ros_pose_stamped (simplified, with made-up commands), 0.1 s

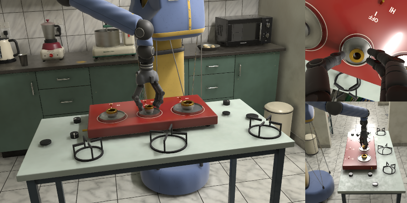R 652 -447 103, 0 0 -100, -13 99 0, 61, tips 0 -42 176, 15 41 178, -15 41 178. Base. Camera 1953 -950 632, -87 35 -34, 39 92 -5
pose: {position: {x: 0.6524, y: -0.4469, z: 0.1027}, orientation: {x: 0.067, y: -0.998, z: 0.000, w: 0.002}}
gripper: {position: 0.0613}
thumb: {thumb_x: 0.0000, thumb_y: -0.0424, thumb_z: 0.1765}
index: {index_x: 0.0152, index_y: 0.0413, index_z: 0.1779}
middle: {middle_x: -0.0152, middle_y: 0.0414, middle_z: 0.1778}
base: {forward: 0.0000, left: 0.0000, turn_left: 0.000}

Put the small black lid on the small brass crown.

pose: {position: {x: 0.6524, y: -0.4471, z: 0.1082}, orientation: {x: 0.067, y: -0.998, z: 0.000, w: 0.002}}
gripper: {position: 0.0619}
thumb: {thumb_x: 0.0000, thumb_y: -0.0428, thumb_z: 0.1765}
index: {index_x: 0.0152, index_y: 0.0419, index_z: 0.1779}
middle: {middle_x: -0.0152, middle_y: 0.0417, middle_z: 0.1778}
